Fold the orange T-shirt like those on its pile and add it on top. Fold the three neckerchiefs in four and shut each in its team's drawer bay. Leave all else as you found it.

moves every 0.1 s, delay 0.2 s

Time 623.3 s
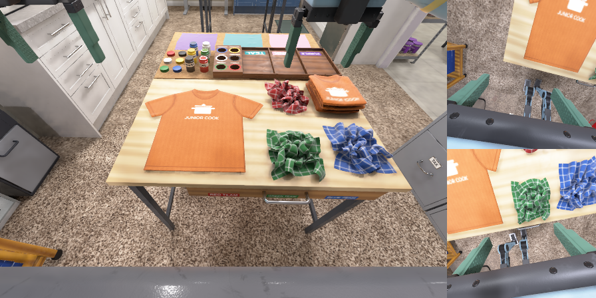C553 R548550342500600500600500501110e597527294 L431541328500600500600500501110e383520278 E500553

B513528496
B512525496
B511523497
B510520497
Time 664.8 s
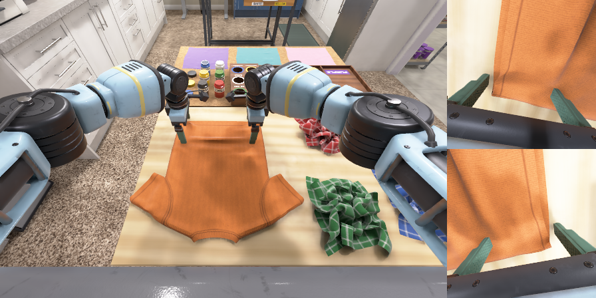C553 R526627368500600505500495600105e564554301 L464627368500600507502507400105e428553299 E500553

R500480493500509501495 L502481498502491499494
R499488492500510501500 L501489499501490499500
R498496492500513501495 L501496499501488498495
R496501490499514501500 L502500499501486497500
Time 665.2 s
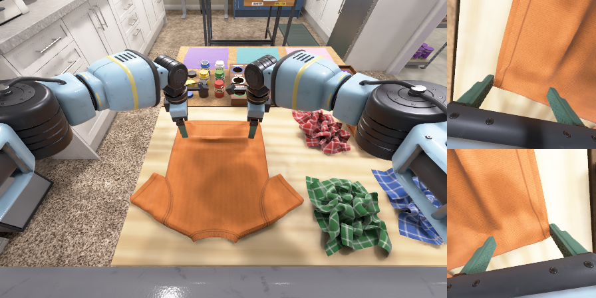C553 R526619366500600507513493599095e570548301 L465619368500600510515509402095e424548299 E500553

R494500489499514500495 L502500500501486497495
R492500487499514500500 L503501499501486498500
R491500487499514501494 L504500499501486498495e498497499
R489499486499514501500 L504500500502486497500e498496500
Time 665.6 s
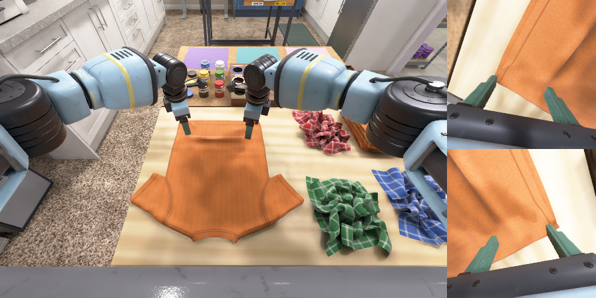C553 R524618362501600507531494595085e572548301 L465618367502599511533510406085e423548299 E500553

R487499485499515500495 L504500500502486497494
R485500484499515500500 L504500500501486497500
R484501483499514501495e498496501 L504501500501486498495
R483500482500514501500 L504500500501486498500
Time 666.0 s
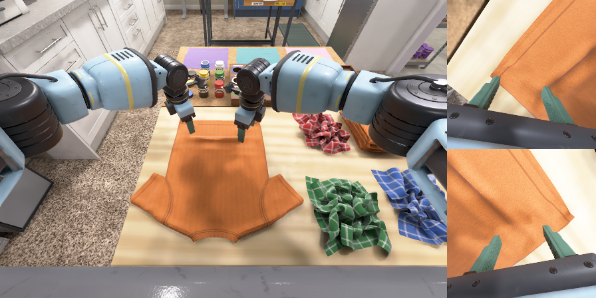C553 R519618356501600505551495586074e573547301 L467619367503599514553511416074e422547298 E500553

R482500481500514500495 L504499499502486497495
R480499480499514501500 L504498499502486497500
R478500478499514501494 L505500498501486498495
R476499476499514501500 L506500499501486498500
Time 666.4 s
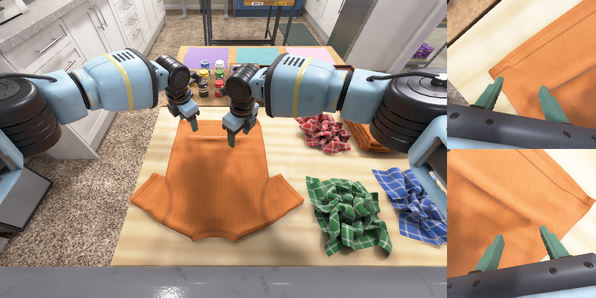C553 R512618348502600505569496572064e571545301 L469618367503599517570510429064e421547298 E500553

R473498475499514500495 L507500499501486497494e502496500
R471498475499514500500 L507500499502486497500
R470499474499515501495 L507500500502486498495
R470501473499515501500e481499500 L507501500501486498500
